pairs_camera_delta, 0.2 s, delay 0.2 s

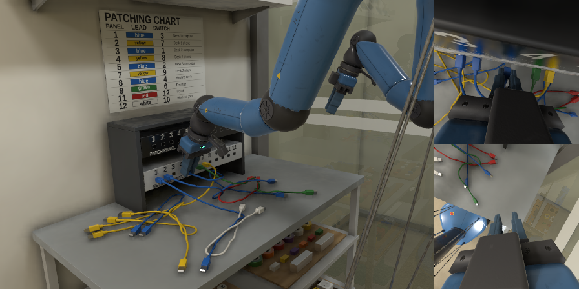R 378 -121 1165, -30 85 43, 14 -41 90, 24. L -91 80 1082, -29 81 51, 68 -20 70, 14. Base. Camera 437, -4 -97 -24

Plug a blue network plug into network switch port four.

L: position x=-11 y=-4 z=+9 rotation rx=+0.3 ry=+0.1 rz=+0.2 grip=-14 | base forward=+0 left=+0 turn_left=+0.0
